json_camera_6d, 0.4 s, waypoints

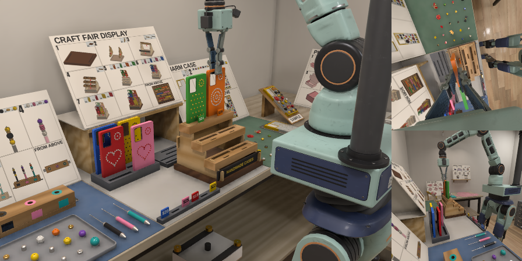R 65 -202 1305, 3 95 32, 74 19 -65, 9. Base. Camera 575, 0 -94 -34
{"arm": {"position": [0.065, -0.202, 1.305], "rotation": [0.677, -0.254, 0.691, 0.735, 0.192, -0.650], "gripper": 0.009}, "base": [0.000, 0.000, 0.000]}

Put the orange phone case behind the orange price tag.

{"arm": {"position": [0.065, -0.195, 1.307], "rotation": [0.677, -0.249, 0.693, 0.736, 0.194, -0.649], "gripper": 0.000}, "base": [0.000, 0.000, 0.000]}
